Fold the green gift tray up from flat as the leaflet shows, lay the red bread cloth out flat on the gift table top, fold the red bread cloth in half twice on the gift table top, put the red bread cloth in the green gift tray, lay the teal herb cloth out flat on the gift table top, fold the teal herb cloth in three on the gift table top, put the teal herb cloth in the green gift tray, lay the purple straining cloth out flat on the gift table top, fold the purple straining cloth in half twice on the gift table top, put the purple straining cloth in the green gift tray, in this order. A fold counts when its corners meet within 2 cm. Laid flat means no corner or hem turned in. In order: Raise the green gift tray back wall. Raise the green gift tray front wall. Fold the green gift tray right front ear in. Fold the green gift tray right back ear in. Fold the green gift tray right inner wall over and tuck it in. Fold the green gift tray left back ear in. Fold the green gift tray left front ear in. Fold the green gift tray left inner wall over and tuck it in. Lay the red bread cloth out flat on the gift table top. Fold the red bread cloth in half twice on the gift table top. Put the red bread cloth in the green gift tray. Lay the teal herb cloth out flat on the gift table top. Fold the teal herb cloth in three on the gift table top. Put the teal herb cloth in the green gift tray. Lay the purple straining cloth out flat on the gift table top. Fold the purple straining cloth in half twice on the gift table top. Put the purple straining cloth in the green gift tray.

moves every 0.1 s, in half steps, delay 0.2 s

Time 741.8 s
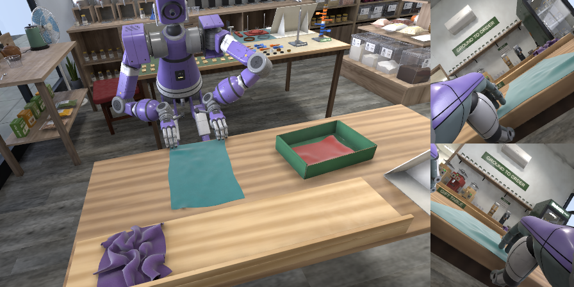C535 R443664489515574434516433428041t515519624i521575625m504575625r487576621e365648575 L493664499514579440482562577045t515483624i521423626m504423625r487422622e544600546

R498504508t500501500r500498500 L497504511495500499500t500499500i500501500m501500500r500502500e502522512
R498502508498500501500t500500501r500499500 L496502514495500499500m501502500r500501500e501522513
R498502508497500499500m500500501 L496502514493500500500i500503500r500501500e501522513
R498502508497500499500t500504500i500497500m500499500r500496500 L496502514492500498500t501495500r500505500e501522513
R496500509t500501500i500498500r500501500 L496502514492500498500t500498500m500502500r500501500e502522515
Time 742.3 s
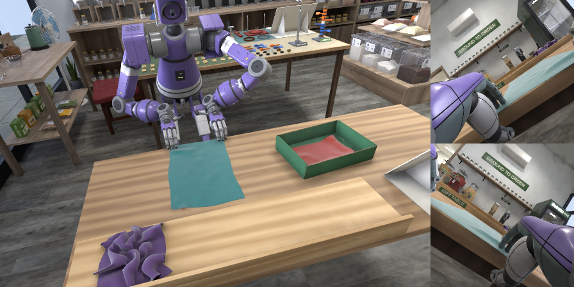C535 R443666491515573434516432428042t515519624i521576625m504576625r487574621e364648576 L492666501514577438483564575045t515483624i521423626m504422625r488424622e545605549

R499500510497500499500m500498500 L498502513495500499500t500495499i500504499r500505500e502520515
R499502510t500498500 L498502513495500499500t500501500i500502500r500498500e501518513
Le500512509
L499500503m499501500
Ri500498500
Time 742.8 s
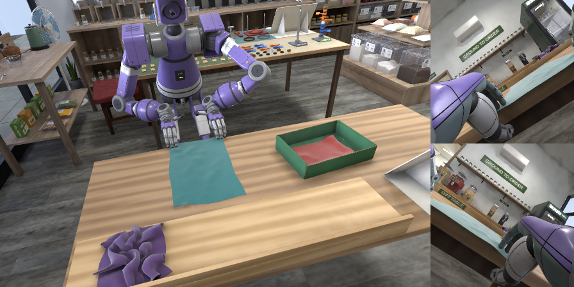C535 R442666493516572432516430430041t515520625i521575625m504576626r487575621e364648579 L491666504515572433484569570038t515478624i521425625m504425625r488428622e545611553

Rm500498499
hold
hold
Li499501499m500501499
hold
hold
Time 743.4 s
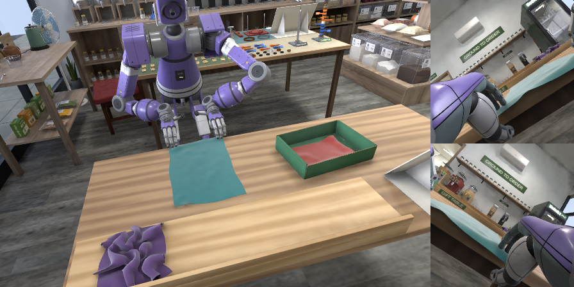C535 R442666493516572432516430430041t515519625i521575626m504575625r487575621e364648579 L491666505515572432484569570040t515480624i521425626m504425625r488425622e545611554

Li500501500
Li501500500
R501500497497500499500m501498500 L501500497497500499500m500500501
R500496491493500500500 L502496492492500498500
R501492486489500497500i500499499 L502492487487500498500e500512507
R502490483486500496500m500501500 L503492485487500498500e501514511
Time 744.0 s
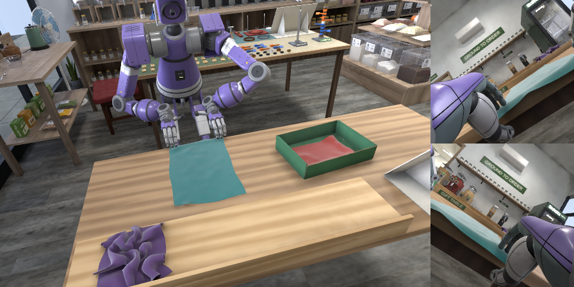C535 R442666493516571432516430431040t515519625i521574626m504574625r487575621e364648579 L491666504516571432484570570039t515481624i521426625m504426625r488425622e545612554

R502492487489500497500t500501500m499500500r500496500 L505492488489500497500t500497500i500503501m500503500r500504500e502512512
R501492495495500499500t501506499i500498500m499499500 L501492495t500496499i500501500m501502499e504508511
R500494500t500502500i500501501m500499500r500499500 L500494500497500499500t500499500m500502500r500502500e505506513
R499494503t500505500i500497501m500495500r500496500 L499494503t500496500i500504500m500505500r500505500e505506513
R499494503t500504500i500493500r500495500 L501492502i500506500r500506500e507506512
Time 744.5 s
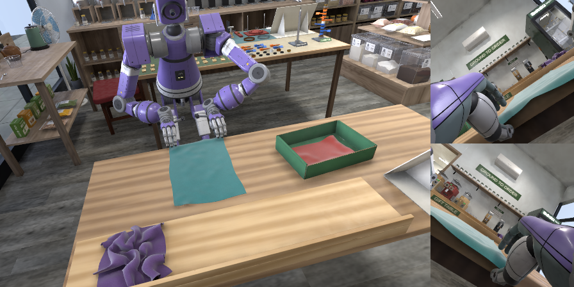C535 R443663490517564425514423437036t515522624i521572625m504573625r487572621e365649578 L492663501517564425486576563035t515478624i521428625m504428625r488428622e546614556

R501494502i500495500m500495500 L501494502t500496500i500506500m500505500e507506512
R500492500t500504500i500495500m500495500r500495500 L499494503t500493500i500505500m500505500r500506500e506506515
R500492500t500504500i500496500m500495500r500495500 L500494500t500496500i500504500m500505500r500506500e506506515
R499496503t500507500i500495500m500495500r500495500 L500496500t500493500i500504500m500505500r500506500e505506513
R499496503t500504500i500495500m500495500r500495500 L501496502t500496500i500505500m500505500r500505500e504506511
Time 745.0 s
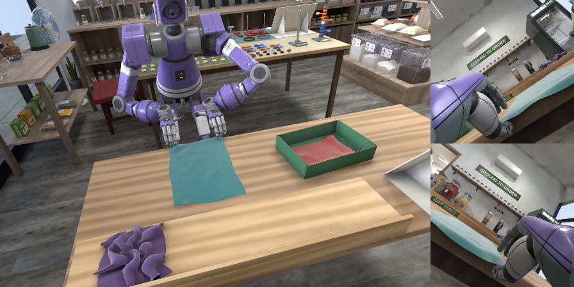C535 R443661490517564425514423437024t515527624i521566625m504566625r487566622e364648578 L492661502517564425486577563022t515472624i521435625m504435625r488436622e547616559

R500496500t500504500i500495500m500495500r500495500 L500496500t500496500i500504500m500505500r500506500e504506511
R500496500t500504500i500495500m500495500r500495500 L498496501t500496500i500505500m500506500r500506500e503508514
Ri500495500m500495500r500495500 L498496501t500496500i500505500m500506500r500506500e504506511
Rt499504500i500495500m500495500r500495500 Lt500496500i500505500m500506500r500506499
Rt499504500i500494500m500495500r500495500 Lt500496500i500505500m500506500r500506499
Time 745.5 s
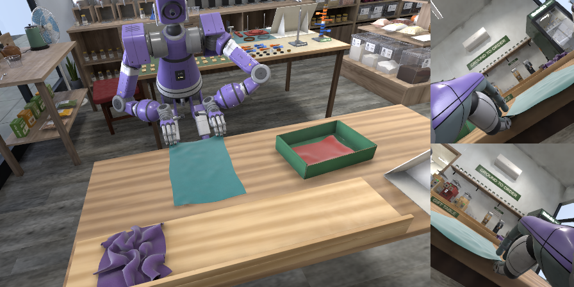C535 R443660490517564425514423437010t516534624i521559626m504558625r487558622e364648578 L492660502517564425486577563008t515466624i521441625m504443626r488445622e548618563

R500498500t500505500i500494500m500495500r500495500 L500500500t500496500i500505500m500506500r500505500
Rt500505500i500494499m500495500r500495500 Lt499496500i500505500m500506500
Rt500505500i500494499m500495500r500495500 Lt499495500i500506499r500502500
Rt500506500m500495500r500496500 Lt500494500i500506498
Rt500508499 Lt500492499
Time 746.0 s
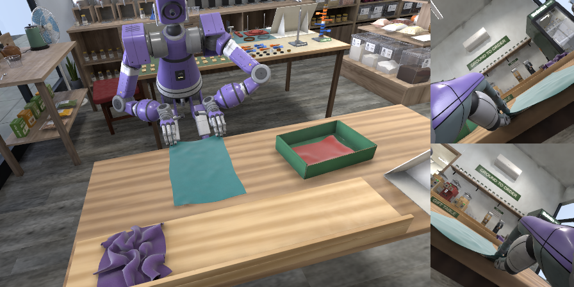C535 R443660491517564425514423437000t515538625i521552626m504551626r487550622e364648578 L492660502517564425486577563000t515462625i521448626m504451626r487452622e549618563

R500494496503500501500t501507498m500498499 L501494495505500501500t500492498i499504499m501504498
R500486488510500501500t502514495i499492497m500495497 L501486490511500503500t501486494i498508497m501506496
R501482486514500504500t502520492i498488495m501493496 L502480487513500502500t502480491i498512495m501508495
R501480486514500504500t503522492i498487495 L504478486513500502500t502479491
R503478485514500504500 L503476482514500504500
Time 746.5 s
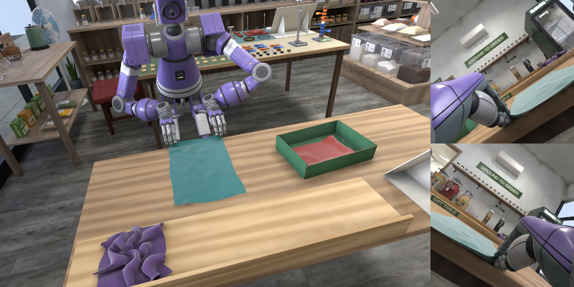C535 R443658489517568428515427434000t514539625i522551626m503549626r487547622e364648577 L492658501516568429485573566000t515460625i521450625m504452626r487453622e549616563

R504470479515500503500 L503470477516500504500
R503468477516500504500 L502468476516500504500t502481493
R503468477516500504500 L503468477515500503500e508466486
R503478485511500503500 L501478486510500501500e505474488
L500490493
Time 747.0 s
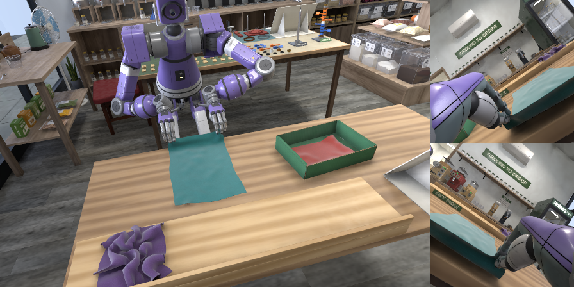C535 R443652485514577437517436425000t514540625i521551626m504549626r487547622e366648567 L493652496514577438483564575000t515459625i522450625m503452626r487453622e552610562

Rt503521492
hold
hold
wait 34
R502490487505500501500 L503490489506500503500
R504480475513500502500 L505482476514500504500
